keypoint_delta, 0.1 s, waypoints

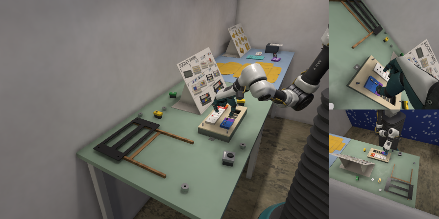R 244 480 827, 12 98 17, -84 1 54, 31, tips 15 15 124, 15 78 125, 6 44 74, -10 40 66, -22 39 60. Base. Camera 599, -2 48 87, 100 4 0

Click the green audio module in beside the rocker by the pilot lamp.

R501502501496500502504499498t500500500i500500500m500500500r500500500l500500500 B501501500
